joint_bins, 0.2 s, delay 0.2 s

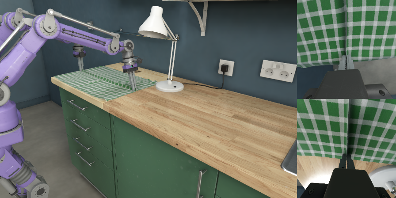R joints 9 41 106 -13 83 -98, 608 -334 15, 0 -25 -97, 100 0 0, 3. L joints 7 41 106 0 85 -97, 608 255 13, 0 0 -100, -100 0 0, 3. Torso joints 323. Camera -177 -1205 445, 66 64 -39, 70 -72 0

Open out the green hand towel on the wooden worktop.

128 128 124 128 128 128 16 128 128 124 128 128 128 17 128
